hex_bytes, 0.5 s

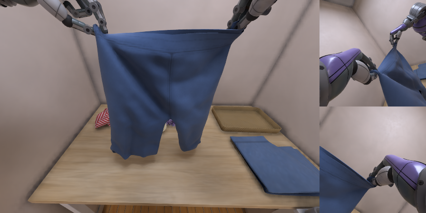R 175 9 319, -6 79 61, -8 -62 78, 0, tips 13 43 125, 24 52 126, 1 52 126, -10 43 56. L -144 12 319, 54 79 30, -68 62 -40, 0, tips 18 -45 122, 25 -58 125, 6 -56 125, -10 -43 56. Base. Head 0 36. Camera 1342, 0 58 81, 100 0 0

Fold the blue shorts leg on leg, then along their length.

84C809808800800800FFF8008008008008008008008008008008008008237CE828800800800FFF800800800800800800800800800800800800800800800800800
